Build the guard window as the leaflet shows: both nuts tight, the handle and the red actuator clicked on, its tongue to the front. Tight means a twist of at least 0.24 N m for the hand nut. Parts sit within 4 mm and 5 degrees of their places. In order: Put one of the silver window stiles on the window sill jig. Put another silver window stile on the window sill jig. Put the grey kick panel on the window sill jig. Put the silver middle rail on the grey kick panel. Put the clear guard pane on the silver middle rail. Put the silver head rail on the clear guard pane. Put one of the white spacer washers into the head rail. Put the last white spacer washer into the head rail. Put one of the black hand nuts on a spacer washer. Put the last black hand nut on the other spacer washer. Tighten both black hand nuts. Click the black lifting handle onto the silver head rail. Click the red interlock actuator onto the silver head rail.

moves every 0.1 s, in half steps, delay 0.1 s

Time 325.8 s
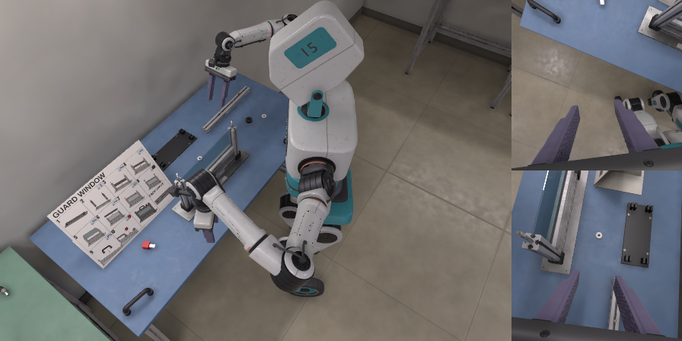C556 R456782540481595474418499557056e537727587 L465759369500600500509500600056e520710322

R516528625520500486500
R515550617520500486500
R512578600520500486500
R511598582518502487500
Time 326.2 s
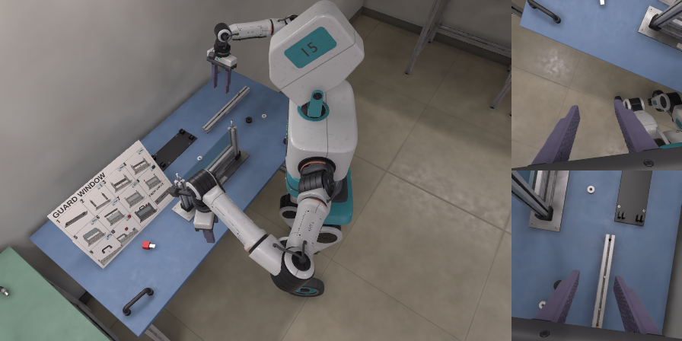C556 R459796567492599488418500557056e539729588 L465759369500600500509500600056e520710322

R508610562517502489500
R508614548516500490500e479512493
R507606538513500493500
R504586533510500496500
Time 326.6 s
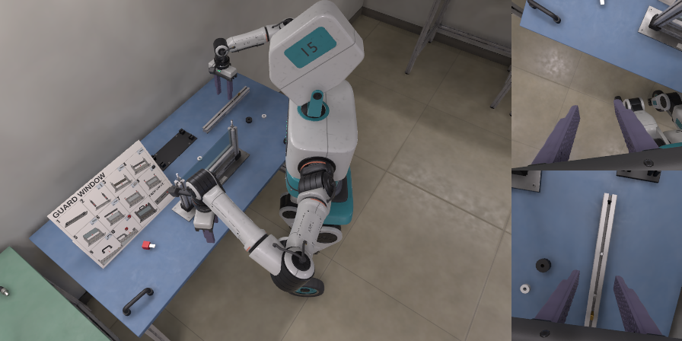C556 R461817576499600497418501557056e534732587 L465759369500600500509500600056e520710322

R503548517
R501514504503500500500
hold
hold
